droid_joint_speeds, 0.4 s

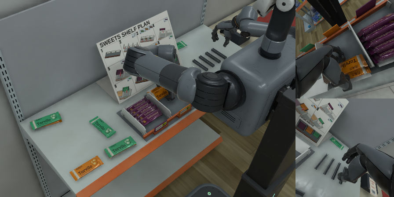R joints -21 70 -1 130 40 -55 39, 468 -373 154, 0 0 -100, 100 0 0, 42, tips 17 17 124, 26 76 125, 6 76 125, -13 40 67. L joints 79 25 -104 70 -75 60 65, 485 -7 23, 45 8 -89, 88 16 46, 32, tips 17 -13 110, 27 -80 111, 6 -44 70, -13 -41 63. Torso joints 798. Base. Camera -307 838 1194, 50 -47 -73, -66 -75 3

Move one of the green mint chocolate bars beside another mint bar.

[0.00, 0.00, 0.00, 0.00, 0.00, 0.00, 0.00, 0.56, 0.000, 0.000, 0.000, 0.000, 0.000, 0.000, 0.000, 0.000, 0.000, 0.000, 0.000, 0.000, 0.01, 0.01, 0.00, 0.02, 0.00, 0.00, 0.02, 0.65, 0.000, 0.004, 0.005, -0.001, -0.002, 0.005, 0.000, 0.002, 0.002, 0.000, 0.000, 0.004, 0.000, 0.000, 0.000, 0.000]
